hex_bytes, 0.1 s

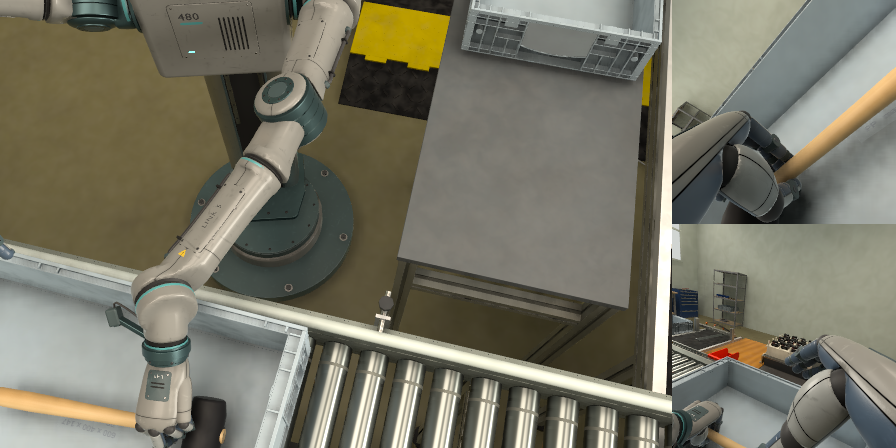R -425 738 254, 52 78 -35, -11 -35 -93, 93, tips 15 -10 122, 21 103 119, 4 105 123, -13 105 119, -28 102 98. L -251 1012 127, 9 96 -25, 16 24 96, 12, tips 16 -33 121, 24 -60 122, 8 -61 122, -8 -29 64, -17 -31 56. Camera 1235, -1 91 41, 100 1 0

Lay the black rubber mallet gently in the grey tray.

80080080080080080000080080080080080080080080080080080080080080080080780E818800800800FFF800800800800800800800800800800800800800800800
